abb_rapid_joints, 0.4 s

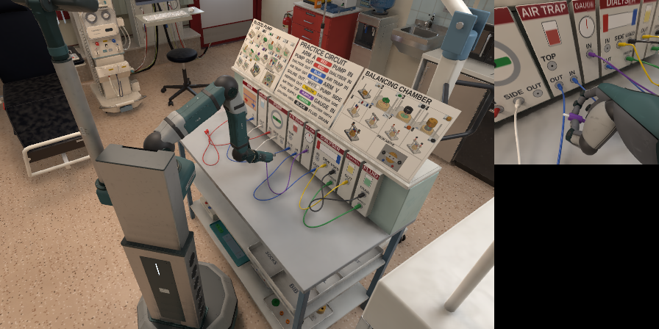R joints 41 58 118 -52 68, 506 -344 920, 77 7 -64, 1 -100 -9, 2, tips 17 34 106, 24 56 109, 7 46 62. Torso joints 771. Base. Camera -825 -527 1978, 75 16 -64, 21 -98 0
MoveAbsJ [41.4,58.0,118.2,-51.8,67.6], vmax, fine, tool0;
g_MoveTo 1.6;
Set_thumb [17.2,34.0,106.2];
Set_index [23.6,55.7,108.6];
Set_middle [6.7,45.6,61.9];
Set_torso [771.5];
Set_base [0.0,0.0,0.0];

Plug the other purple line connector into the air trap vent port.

MoveAbsJ [41.8,49.6,119.3,-38.4,84.1], vmax, fine, tool0;
g_MoveTo 0.0;
Set_thumb [18.7,38.1,102.1];
Set_index [20.6,46.1,102.5];
Set_middle [6.7,45.6,61.8];
